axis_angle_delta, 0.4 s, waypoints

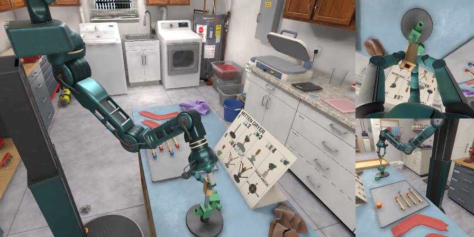R 393 -454 234, 21 -3 -98, 21 98 1, 19, tips 0 -32 154, 9 5 153, -9 5 153. Base. Camera 7 -872 834, 45 73 -52, 85 -52 1

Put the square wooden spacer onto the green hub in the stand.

position: 0.0 0.0 -3.1; gripper: 0.4; thumb: 0.0 1.4 -0.5; index: -0.1 -0.1 -0.1; middle: 0.3 -0.2 -0.1
base: 0.0 0.0 0.0
